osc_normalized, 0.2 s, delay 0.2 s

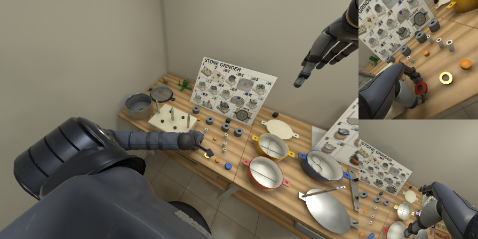R 550 2 482, 0 0 -100, 100 0 0, 96, tips 15 -12 123, 21 106 124, 4 106 125, -13 107 122, -28 104 102. L 428 196 17, 1 0 -100, -99 -14 -1, 32, tips 15 -22 124, 24 -69 126, 6 -70 125, -10 -40 58, -21 -41 52. Base. Head 40 52. Camera 108 49 675, 48 40 -78, 64 -77 0

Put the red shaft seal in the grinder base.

[0.000, 0.000, 0.000, 0.000, 0.000, 0.000, -1.00, 0.000, 0.000, 0.000, 0.000, 0.000, 0.000, 0.000, 0.000, 0.000, 0.000, 0.000, 0.000, 0.000, 0.000, 0.000, 0.000, 0.001, 0.053, 0.000, 0.000, 0.000, 0.63, 0.000, 0.000, 0.000, 0.000, 0.000, 0.000, 0.000, 0.000, 0.000, 0.002, -0.011, -0.003, -0.003, -0.008, -0.007, 0.000, 0.000, 0.000, 0.000, 0.000]
